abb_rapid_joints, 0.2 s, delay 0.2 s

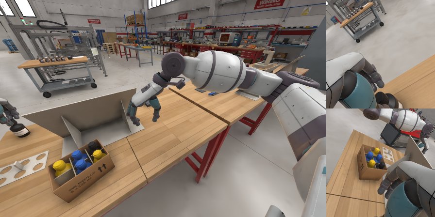R joints 115 70 -73 126 104 -65 -14, 571 -194 1035, 0 0 -100, 36 93 0, 54, tips 22 21 153, 30 95 154, 6 95 154. L joints 106 27 -41 43 46 -69 4, 1060 374 963, 0 0 -100, -100 1 0, 40, tips 22 -29 153, 30 -89 154, 6 -90 155. Torso joints 378. Base. Head -34 34. Camera 227 -50 1346, 68 -46 -57, -56 -83 0
T_ROB_R: MoveAbsJ [115.4,70.1,-72.5,126.2,103.5,-64.7,-13.5], vmax, fine, tool0;
T_ROB_R: g_MoveTo 53.6;
T_ROB_R: Set_thumb [21.7,21.2,152.8];
T_ROB_R: Set_index [30.1,95.2,154.4];
T_ROB_R: Set_middle [5.7,95.3,154.2];
T_ROB_L: MoveAbsJ [105.9,26.7,-41.3,43.4,46.2,-69.0,4.5], vmax, fine, tool0;
T_ROB_L: g_MoveTo 40.0;
T_ROB_L: Set_thumb [21.7,-29.1,153.0];
T_ROB_L: Set_index [29.9,-88.9,154.3];
T_ROB_L: Set_middle [6.0,-90.2,154.5];
Set_torso [378.4];
Set_base [0.0,0.0,0.0];
Set_head [-34.3,34.5];

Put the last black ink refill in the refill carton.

T_ROB_R: g_MoveTo 54.0;
T_ROB_R: Set_thumb [21.8,20.9,152.8];
T_ROB_R: Set_index [30.1,95.3,154.4];
T_ROB_R: Set_middle [5.7,95.4,154.2];
T_ROB_L: MoveAbsJ [105.7,26.7,-41.3,43.6,46.2,-69.0,4.6], vmax, fine, tool0;
T_ROB_L: g_MoveTo 41.8;
T_ROB_L: Set_thumb [21.7,-26.3,152.9];
T_ROB_L: Set_index [29.9,-89.0,155.3];
T_ROB_L: Set_middle [6.0,-89.0,154.5];
Set_base [0.1,0.0,0.0];
